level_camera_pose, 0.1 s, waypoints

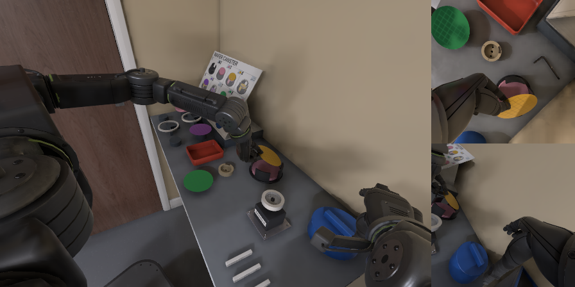R 254 311 200, 23 91 35, 50 -42 76, 81, tips 13 -10 103, 18 89 104, 3 90 105, -11 90 102, -24 88 86. L 141 405 505, 85 47 24, 45 -88 13, 0, tips 13 -35 104, 14 -44 105, 5 -38 54, -8 -35 48, -18 -35 44. Base. Camera 1352, -1 58 81, 100 1 0
R563578300523591535550458576081t500500500i500500500m500500500r500500500l500500500 L535601376585547524545412513000t500500500i500500500m500500500r500500500l500500500 B500500500

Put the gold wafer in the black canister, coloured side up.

R563578300524591535550458576081 L535611376t501494498i501505498r500501501l500501501 B500500501
